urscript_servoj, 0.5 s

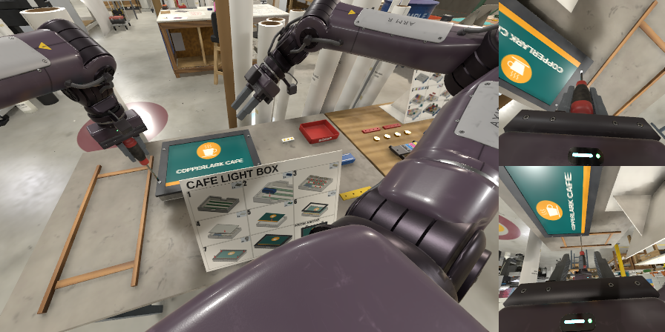R joints -26 115 34 101 -46 53 67, 510 -248 1186, 16 69 -71, -97 23 0, 47. L joints 120 3 -123 61 -78 41 157, 593 58 1094, 0 0 -100, -23 97 0, 29. Torso joints 754. Base. Head -32 50. Camera 122 -43 1460, 54 -34 -77, -53 -85 0
servoj([-0.4529, 2.0139, 0.5930, 1.7644, -0.7971, 0.9219, 1.1660]) # right
rq_move(147) # right
servoj([2.0881, 0.0477, -2.1528, 1.0567, -1.3543, 0.7092, 2.7341]) # left
rq_move(188) # left
set_torso([0.754])
set_base([0.000, 0.000, 0.0000])
set_head([-0.5573, 0.8791])

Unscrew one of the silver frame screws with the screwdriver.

servoj([2.1370, 0.0255, -2.2465, 1.0889, -1.2605, 0.7918, 2.4445]) # left
rq_move(254) # left
